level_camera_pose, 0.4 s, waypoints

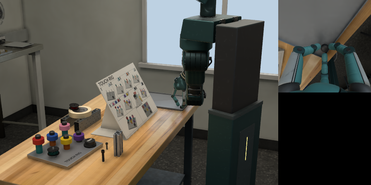R 234 753 2096, 0 100 0, 92 0 -39, 27, tips 0 -22 152, 19 11 152, -19 11 152. Base. Camera 780, 0 31 95, 100 1 0
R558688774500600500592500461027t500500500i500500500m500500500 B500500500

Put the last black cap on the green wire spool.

R556688775500600500592500461016t500505499i494497499m507496498
